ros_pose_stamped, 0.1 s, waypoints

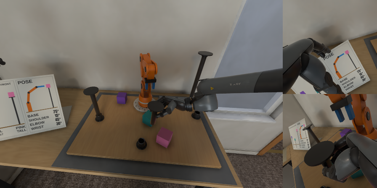R 511 -59 151, -45 79 -42, 87 50 1, 17, tips 17 28 123, 25 63 125, 6 62 124, -13 42 57. L 505 543 364, 4 -17 -99, -96 -26 0, 96, tips 17 13 122, 29 -106 123, 6 -107 125, -13 -40 67. Base. Head 1 36. Camera 137 1 529, 81 1 -59, 1 -100 0
right_pose: {position: {x: 0.5109, y: -0.0595, z: 0.1505}, orientation: {x: -0.419, y: -0.730, z: -0.274, w: 0.465}}
right_gripper: {position: 0.0174}
right_thumb: {thumb_x: 0.0168, thumb_y: 0.0283, thumb_z: 0.1230}
right_index: {index_x: 0.0249, index_y: 0.0628, index_z: 0.1248}
right_middle: {middle_x: 0.0056, middle_y: 0.0616, middle_z: 0.1241}
right_ring: {ring_x: -0.0135, ring_y: 0.0417, ring_z: 0.0568}
left_pose: {position: {x: 0.5049, y: 0.5426, z: 0.3641}, orientation: {x: 0.792, y: -0.605, z: 0.068, w: 0.053}}
left_gripper: {position: 0.0960}
left_thumb: {thumb_x: 0.0168, thumb_y: 0.0129, thumb_z: 0.1219}
left_index: {index_x: 0.0291, index_y: -0.1060, index_z: 0.1235}
left_middle: {middle_x: 0.0056, middle_y: -0.1069, middle_z: 0.1246}
left_ring: {ring_x: -0.0131, ring_y: -0.0400, ring_z: 0.0670}
base: {forward: 0.0000, left: 0.0000, turn_left: 0.000}
head: {pan: 0.011, tilt: 0.633}

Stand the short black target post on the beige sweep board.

right_pose: {position: {x: 0.4660, y: -0.0153, z: 0.1425}, orientation: {x: -0.400, y: -0.749, z: -0.255, w: 0.462}}
right_gripper: {position: 0.0037}
right_thumb: {thumb_x: 0.0189, thumb_y: 0.0453, thumb_z: 0.1182}
right_index: {index_x: 0.0239, index_y: 0.0530, index_z: 0.1218}
right_middle: {middle_x: 0.0056, middle_y: 0.0541, middle_z: 0.1211}
right_ring: {ring_x: -0.0133, ring_y: 0.0418, ring_z: 0.0567}
left_pose: {position: {x: 0.5044, y: 0.5437, z: 0.3635}, orientation: {x: 0.792, y: -0.605, z: 0.068, w: 0.053}}
left_thumb: {thumb_x: 0.0168, thumb_y: 0.0126, thumb_z: 0.1220}
left_ring: {ring_x: -0.0129, ring_y: -0.0402, ring_z: 0.0671}
head: {pan: 0.029, tilt: 0.628}
